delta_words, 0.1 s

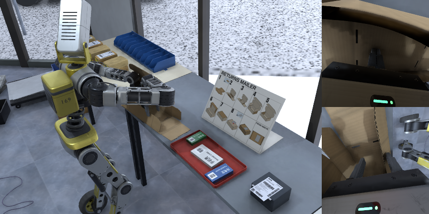R -122 1079 1531, 4 100 3, -80 5 -60, 60. L -186 1132 1662, 21 98 -5, 54 -16 -83, 0. Base. Camera 1948, -4 57 82, 100 7 0

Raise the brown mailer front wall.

R right 9 down 9 away 6 tipaway 0 close 1 L left 3 down 9 near 1 tipleft 1 open 5 B500500500
